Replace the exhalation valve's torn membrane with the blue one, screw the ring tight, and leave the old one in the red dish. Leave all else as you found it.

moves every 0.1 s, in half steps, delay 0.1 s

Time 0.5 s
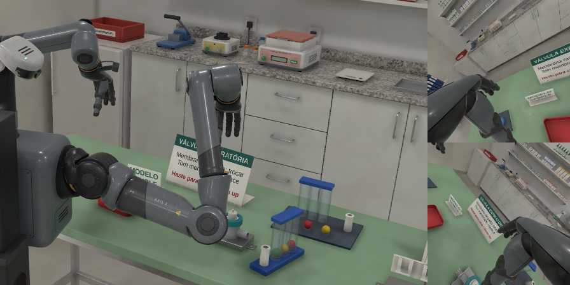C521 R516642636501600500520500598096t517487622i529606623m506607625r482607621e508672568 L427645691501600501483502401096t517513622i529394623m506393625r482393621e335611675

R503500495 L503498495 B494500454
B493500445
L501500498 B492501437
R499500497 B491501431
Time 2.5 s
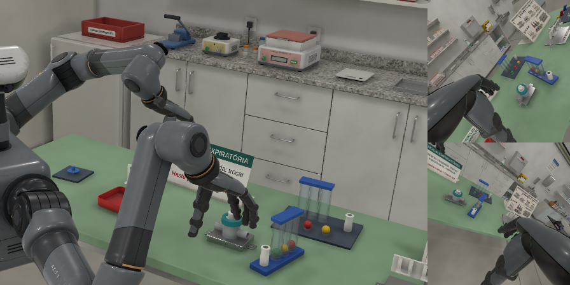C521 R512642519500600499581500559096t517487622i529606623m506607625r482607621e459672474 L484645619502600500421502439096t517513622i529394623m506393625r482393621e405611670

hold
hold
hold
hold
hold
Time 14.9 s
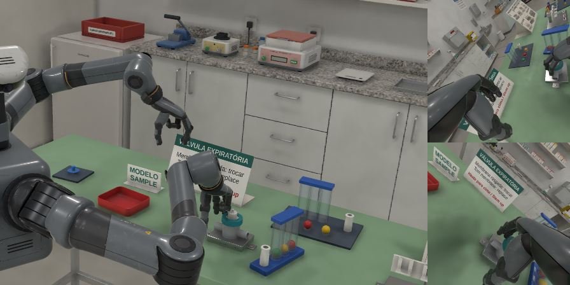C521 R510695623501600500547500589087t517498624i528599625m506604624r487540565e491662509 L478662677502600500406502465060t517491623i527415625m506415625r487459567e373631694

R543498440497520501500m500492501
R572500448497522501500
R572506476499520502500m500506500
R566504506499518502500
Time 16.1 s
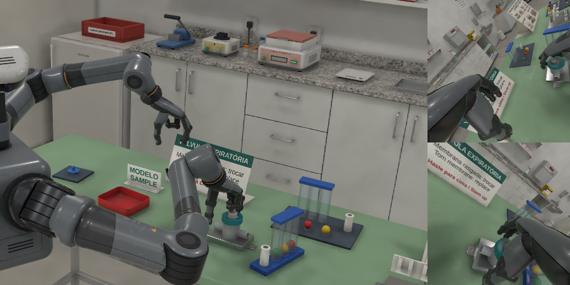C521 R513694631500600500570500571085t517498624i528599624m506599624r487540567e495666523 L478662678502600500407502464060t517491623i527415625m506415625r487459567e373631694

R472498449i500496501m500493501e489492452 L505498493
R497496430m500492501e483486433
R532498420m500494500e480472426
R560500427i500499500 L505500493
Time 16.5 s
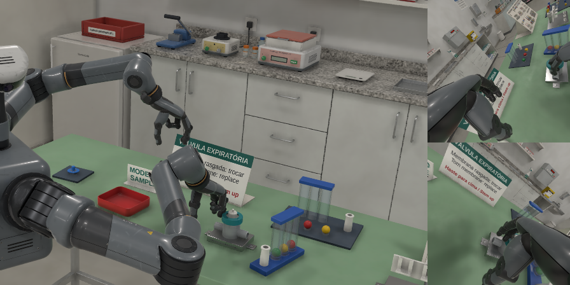C521 R509693621501600500569500573077t517498624i528595625m506588625r487540567e491663510 L477662677503600499406502465060t517491623i527415625m506415625r487459567e373631694

R571504456499504502500m500505500
R573500489m500504500 L502502504
R558498525i501507499m500504500 L497502508
R536498554i501509499 L495502507
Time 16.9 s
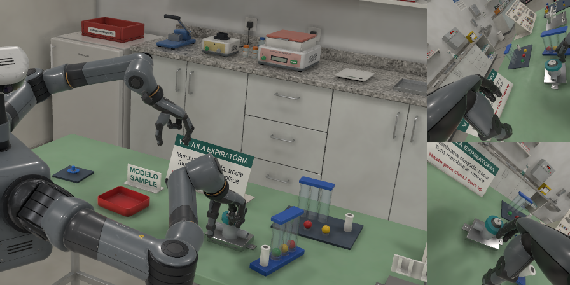C521 R523693612500600499571500571076t517498624i527588625m506593625r487540567e491661507 L479662676502600500406502466060t517491623i527415625m506415625r487459567e374631694

R500500570i501511499 L497500505
R466500578i501510498
R438498566 L493500507500498500500
R429496541501496498500i500495501 L493498503
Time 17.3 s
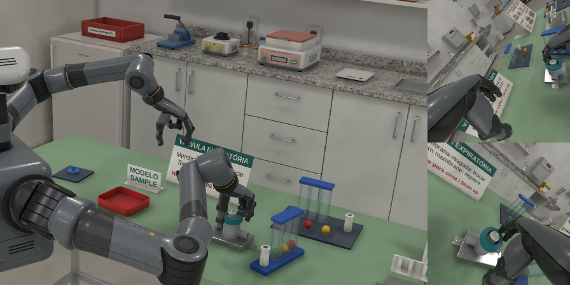C521 R523694626500600499571500570085t517498624i529601623m506598625r487540567e495665521 L479662677502600499406502465060t517491623i527415625m506415625r487459567e373631694

R432498507i500496501m500493500 L499496494
R445498474500500500500i500495501m500490500 L504498491500502500500
R470498448m500489500e491486450 L503498492
R500498430m500488500 L502498494
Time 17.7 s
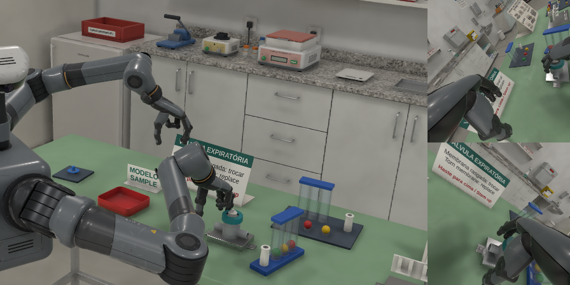C521 R509693628500600500569500572083t517498624i528596624m506599624r487540567e494665518 L478662677502600499406502465060t517491623i527415625m506415625r487459567e373631694

R537500421m500493500 L505498493
R562502431
R569504462m500503501
R568502496i500505500m500505501 L498504506
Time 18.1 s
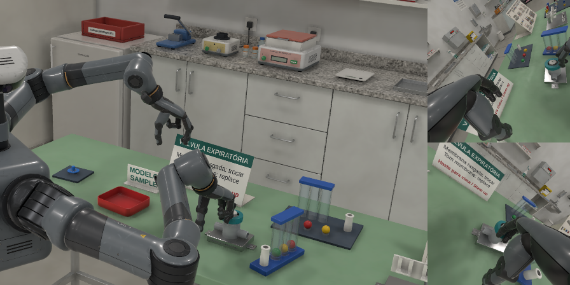C521 R517693612501600500570499571075t517498624i528590625m506589624r487540567e490661505 L479661675502600500406502466060t517491623i527415625m506415625r487459567e374631694

R553502529i501507499m500505500 L494502508
R532500556i501508499m500504500 L495500507
R500500570500498500500i501507499 L497500505
R473502576
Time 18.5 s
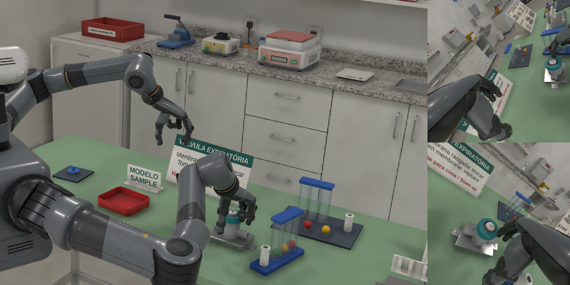C521 R527693619500600500572500570082t517498624i528598624m506594625r487540567e493664515 L479662676502600500406502466060t517491623i527415625m506415625r487459567e373631694

R481506560
R510510538i500496501 L498498499
R520510514i500496501 L505498493
R511504502i500497500
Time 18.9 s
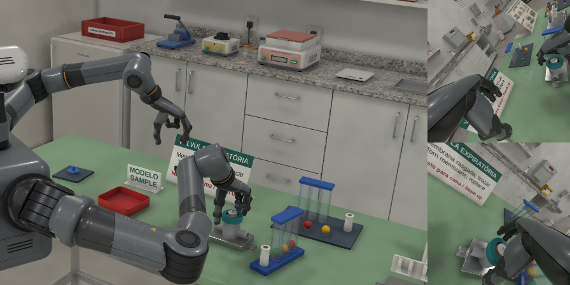C521 R526695631500600499570500571081t517498624i528597625m506595625r487540567e495666525 L478662677502600499406502465060t517491623i527415625m506415625r487459567e373631694

R501500498i500498500 L501500498
hold
hold
R499500502
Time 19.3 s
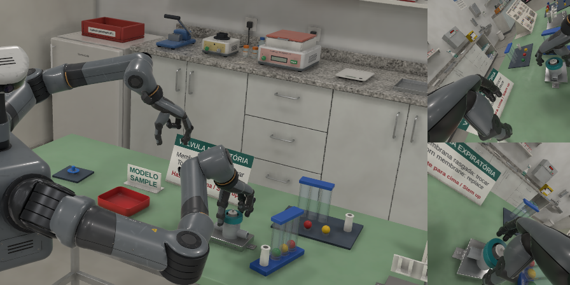C521 R526695630500600499570500571080t517498624i528595625m506595625r487540567e495666524 L478662677502600499406502465060t517491623i527415625m506415625r487459567e373631694

R500500500t500504500i500495500m500495500 Lt500494500i500505500m500505500
R498496499 Lt500489500i499510500m500511500
Rt500504500i500495500 Lt500496500i500501500m500502500
Rt500504500i500495500m500495500 Lt500488499i500505500m500505499r500500498
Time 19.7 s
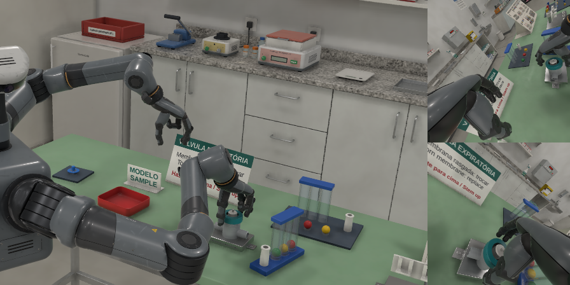C521 R526694630500600500570500571073t517502624i528591625m506591625r487540567e495666524 L478662677502600499406502465046t517485623i526421625m506422625r487459567e373631694

Rt500504500i500495500m500495500 Lt500499500i500504500m500503500r500501500
Rt500504500i500495500m500495500 Lt500497500m500505500
Rt500504500i500495500m500495500 Lt500497500m500502500r500500501
Rt500504500i500495500m500495500 Lt501485497i499507498m500507498r500499498
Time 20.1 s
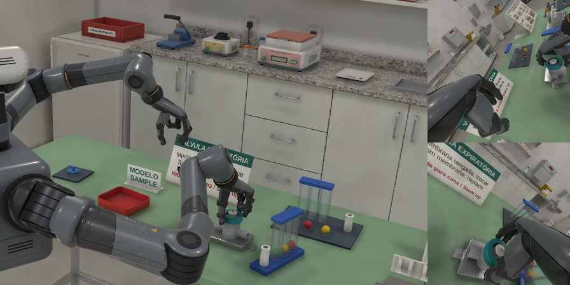C521 R526694630500600500570500571063t517506624i527585625m506586625r487540567e495666524 L478662677502600499406502465039t517481623i526425625m506425625r487460567e373631694

Rt499504500i500495500m500495500 Lt500500501i500502500m500501500r500499500
Rt499504500i500495500m500495500 Lt500504501i500499500
R500500500500494500500t500504500i500495500m500495500 Li500497501
R498498499500478500500t500504500i500501500m500494500
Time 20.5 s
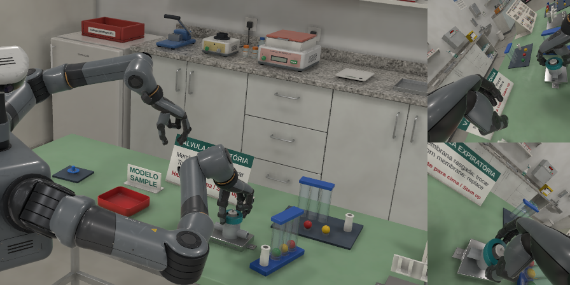C521 R526694630500600500570500572054t516510624i527580625m506580625r487540567e495666524 L478662677502600499406502465034t517478624i526427625m506427624r487459566e373631694

R498498499500466500500t501509500i500496500m500496499r500500499
R498498499500462500500t501520498i499490499m500491498r500500497e501486488
R498490499500470500500t502529495i499484498m500486496
R500474500500486500500m500486496r500500497
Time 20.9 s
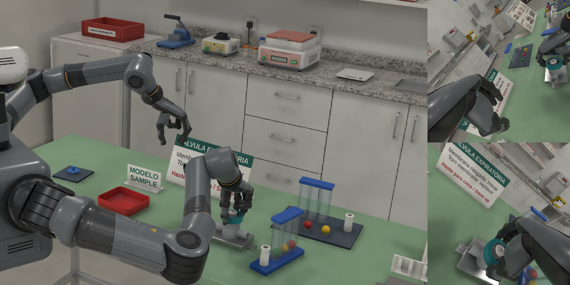C521 R526694630501600499550500586051t517512624i527580625m506579625r487540565e495664522 L478662676502600499406502465037t517480624i526426625m506426624r487459567e373631694

R501460498t503530494i499483497m500483495r500500497 L503500495
R499448497r500500497 L515504481500502500500
R499430497r500500497 L530508463500506500500
R503412495m500484496r500500497 L550512445500508500500
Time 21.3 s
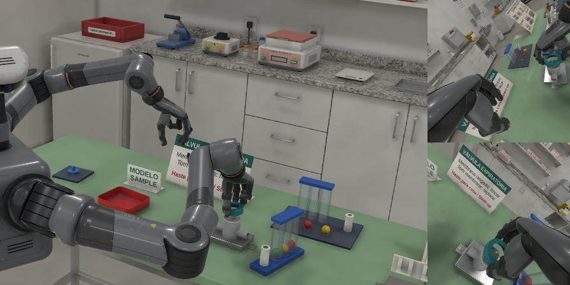C521 R526684630501600499547500588050t516512624i526579625m506578625r487540561e496659523 L481662674502600499406502467037t517480624i526426625m506426624r487459567e378631693

R518408484500504500500 L565514433500510500500
R544426464500512500500m500485496r500501498 L571510425501512498500
R565450447500518500500 L572510423501512498500
R576472435500520500500 L575514423501510498500
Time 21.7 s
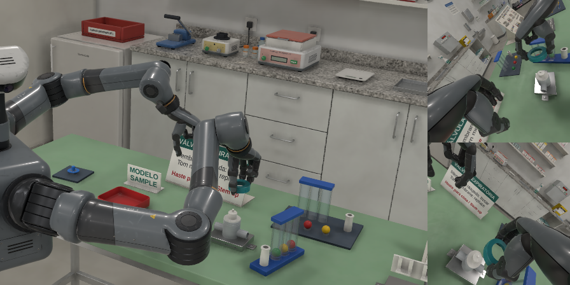C521 R532667625501600500553500585049t516512624i526579625m506578625r487540559e496652522 L495665659502600499403501474037t517480624i526426625m506426624r487459567e395632687

R582488430500520500500r500501499e494482469 L575516423500510500500
R586498430500522500500 L574514427500512500500
R585500432500522500500 L572518430499512497500
R583502431500522500500r500501499 L571526432499512497500
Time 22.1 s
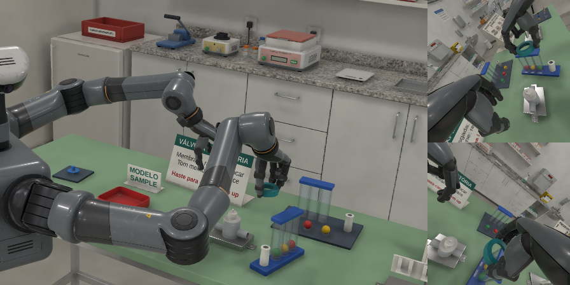C521 R551664609500600500566500575049t516512624i526579625m506578625r487542558e495650516 L511668642501600499401501483037t517480624i526426625m506426624r487459567e411633675

R582502433498522499500 L561544440499510497500
R581500434499522497500 L542568453499506497500
R579498438501522498500 L524580473
R576498438500520500500 L508574491
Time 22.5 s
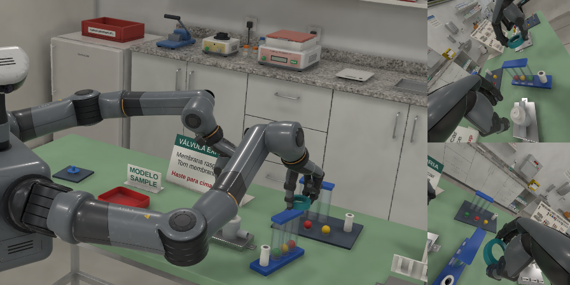C521 R569665594500600500577500563049t516512624i526579625m506578625r486542557e495649516 L523680630501600499401501489037t517480624i526426625m506426624r487459567e420639665

R562504448498516499500 L501560498
R537514467498510499500 L497548501
R517518485499506497500 L498530499500502500500
L500514500
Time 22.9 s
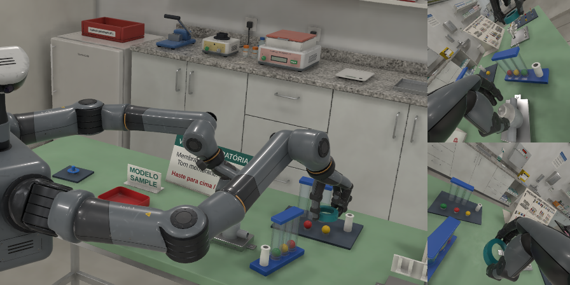C521 R581667585500600499583501555049t516512624i526579625m506578625r486542557e495650517 L523693630502600499401502489037t517480624i526426625m506426624r487459567e420644666

hold
hold
hold
hold
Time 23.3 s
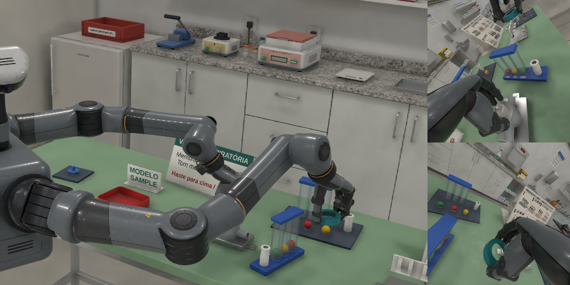C521 R581667585501600499584500554049t516512624i526579625m506578625r486542557e495650517 L524694630502600499401502490037t517480624i526426625m506426624r487459567e420644666

L500500500t500496500i500503500m500502500
L502502501t500493500i499506500m500505500
hold
Lt500495500i499506500m500505500
Lt500496500i499506500m500505500
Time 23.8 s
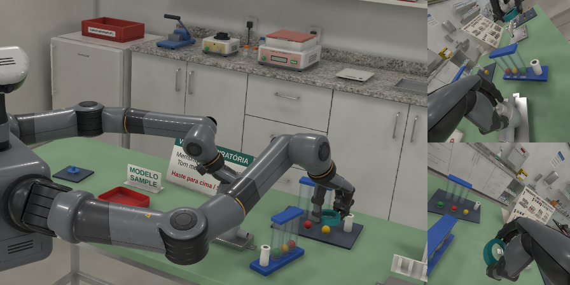C521 R581667585501600499584500554049t516512624i526579625m506578625r486542557e495650517 L524694630502600499401502490025t517474624i525432625m506431624r487459567e420644666

Lt500496500i499506500m500505500
Lt500496500i499506500m500505500
Lt500499500i500502500m500501500
L497498501t500494498i500504498m500502499r500500499
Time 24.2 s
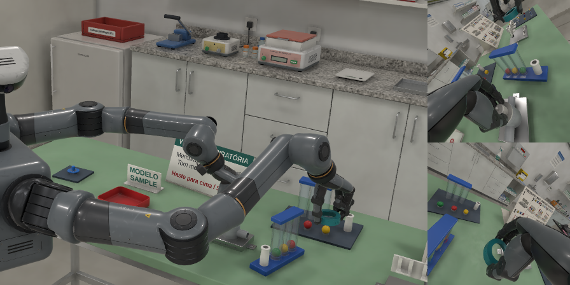C521 R581667585501600499584500554049t516512624i526579625m506578625r486542557e495650517 L524694630502600499401502490019t517472624i525437626m506435625r487459567e420644666

L497492501t501488496i499507497m500505497r500500497
L500480500t501484495i499509497m500507497
L497466501r500500497
L481452506r500500497
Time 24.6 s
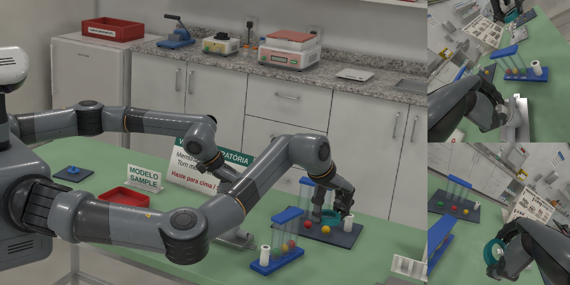C521 R581667585501600499584500554049t516512624i526579625m506578625r486542557e495650517 L524691630502600499401502490017t517470623i525437625m506436624r487459564e420642666

L460446516
L436464526r500500497
L418488536
L412508537r500500497
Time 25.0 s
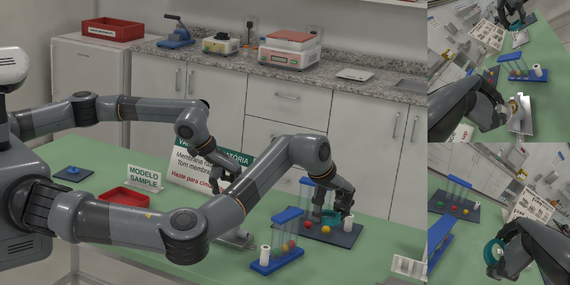C521 R581667585501600499584500554049t516512624i526579625m506578625r486542557e495650517 L513682634502600499401502490016t517470623i525438625m506436624r487459561e410638677

L415522532
L431548526
L449574521t502486496r500499498
L473588511
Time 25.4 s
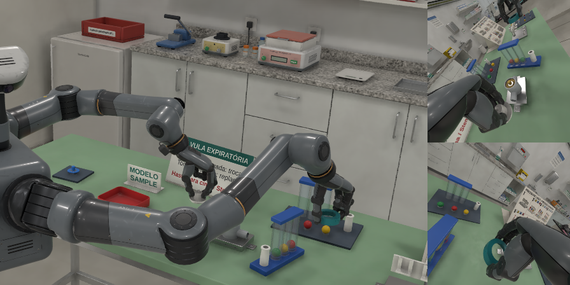C521 R581667585501600499584500555049t516512624i526579625m506578625r486542557e495650517 L496692641503600499401502490016t517470623i525438625m506436624r487459558e397641687

L491588503
L498570499
L498548499
L498532499
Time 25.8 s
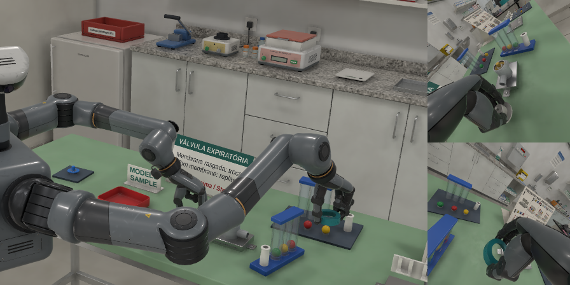C521 R581667585501600499584500554049t516512624i526579625m506578625r486542557e495650517 L495707642502600499401502490016t517470623i525438625m506436624r487458557e397648688

L498524499
L500514500
hold
hold
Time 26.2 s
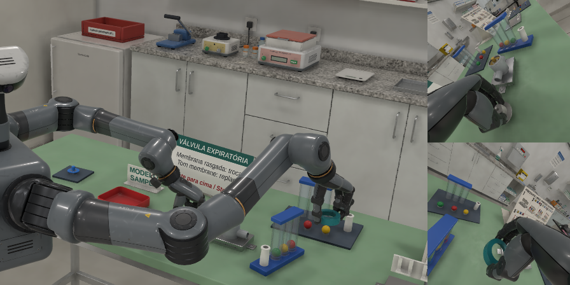C521 R581667585501600499584499554049t516512624i526579625m506578625r486542557e495650517 L495710641502600499401502490016t517470623i525438624m506436624r487458557e397649687

hold
L499504502t501493498i500504499m500503499r500499500
L499502502t500499500i500499500m500500501r500500499
Lt500501500m500499500r500501500
R500500500 Lt500501500i500498500m500498500r500501500
Lt500502500i500498500m500498499
Rt504530493 L500496500t500503500i500497500m500497500
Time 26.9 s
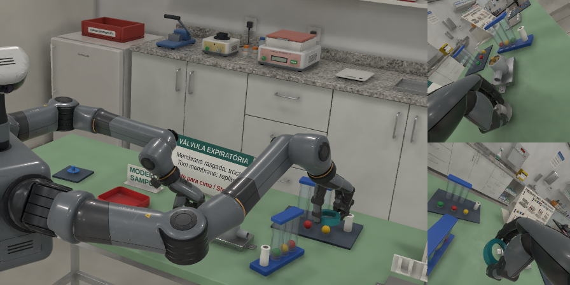C521 R581667585501600499584500554049t516512624i526579625m506578625r486542557e495650517 L494711642502600499401502490020t517472623i525436625m506434624r487459556e397649688

L500482500t500504500i500496500m500496500
L503462499i500495500m500498500r500500504
L504436498m500499500r500501505
L509418494r500500507
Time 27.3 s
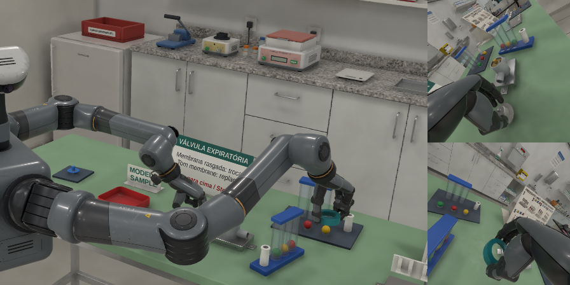C521 R581667585501600499584500554049t517512623i526579625m506578625r486542557e495650517 L495705641502600499401502490028t517476623i525431625m506431624r487459558e397645687

L530418484r500501506
L551430474r500500505
L573454468
L588478463
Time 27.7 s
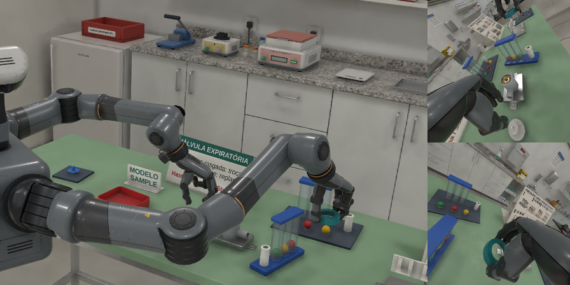C521 R581667585501600499584499554049t517512623i526579625m506578625r486542557e495650517 L506688637502600499401501490029t517476623i526430625m506431624r487460566e406640681

L586492462
L577500465
L555510477
L530518489
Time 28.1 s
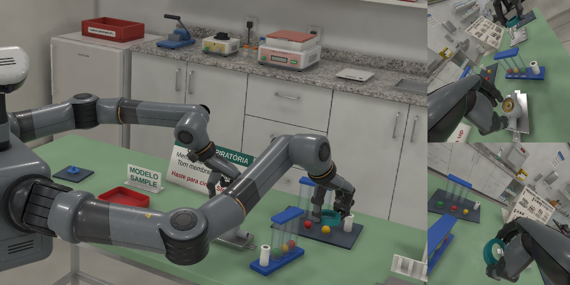C521 R581667584501600499584500554049t517512623i526579625m506578625r486542557e495650517 L522688629501600498401500490029t517476623i526430625m506431624r487459566e419641667

L513512499
L503504502
hold
hold
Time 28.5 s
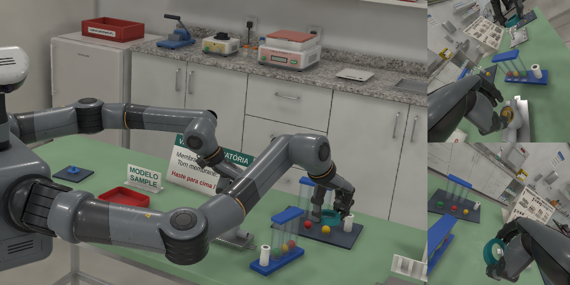C521 R581667585501600499584500554049t517512623i526579625m506578625r486542557e495650517 L524689629502600499401501490029t517476623i526430625m506431624r487459566e420642665

L500508500t500498500i500503500m500502500
L501516503501498498500t500495500i500505500m500504500
L501522503
L500522500500500500500t500496500i500505500m500504500
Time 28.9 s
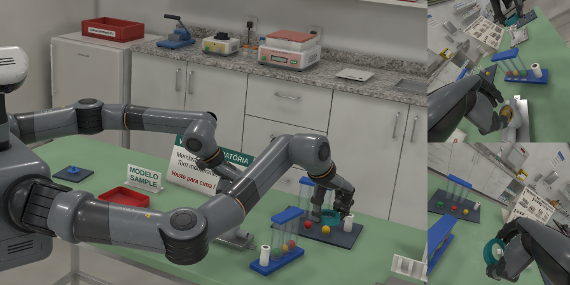C521 R581667585501600499584500554049t517512623i526579625m506578625r486542557e495650517 L524691629502600499401502489023t517473623i525433625m506433624r487459566e420643666

Rt502530494 L498522499t500497500i500505500m500504500
L499518502t500497500m500504500
L499514502t500499500i500501500m500500501
L498510499t501494498i500503499m500502499r500500499
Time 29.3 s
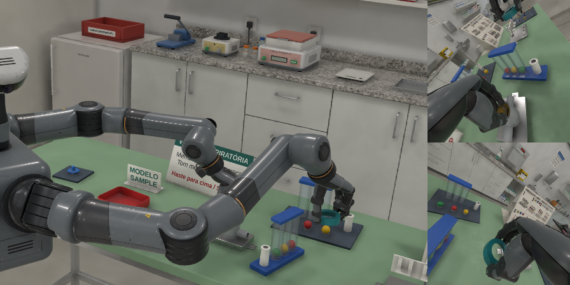C521 R581667585501600499584500554049t517512623i526579625m506578625r486542557e495650517 L524696630502600499401502489015t517469623i525439625m506438624r487459566e420644666

Lt501500500i500501500m500500501r500500501
L500506500t501495499i500503499m500503499r500500499
L502506501t501490497i500505498m500505498r500500497
Lt502486496i499507498m500507497r500500497
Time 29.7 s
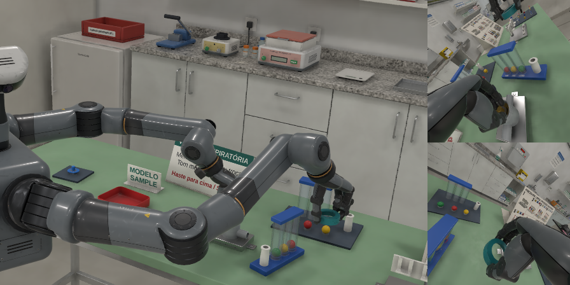C521 R581667585501600499584499554049t517512623i526579625m506578625r486542557e495650517 L523696629502600499401502489009t517467623i525442624m506440624r487459565e420645666

Lm500505498r500500497
Lt501493498r500500497
L500502500m500504499
L500504500t500495499r500500497
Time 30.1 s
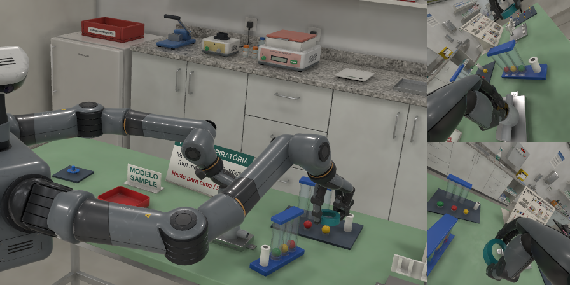C521 R581667585501600499584500554049t517512623i526579625m506578625r486542557e495650517 L524697630502600499401502489002t517462621i524445623m506441623r487459561e420645666

Lt500497499i500502499m500503499r500500497
Lt500495499
Lt501494498i500502499m500504498r500499498
Lt501493498r500499498
Li500503500m500504499
